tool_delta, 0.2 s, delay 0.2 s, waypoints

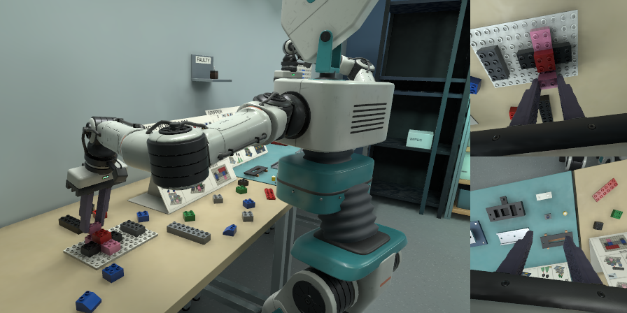R 220 145 1336, 0 100 0, -76 0 -65, 57. L -347 378 722, -25 96 15, -53 0 -85, 30. Base. Camera 438, 1 25 97, 100 -4 0

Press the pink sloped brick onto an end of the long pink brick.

R500499500500500500500 L501502503500500500490 B500500500
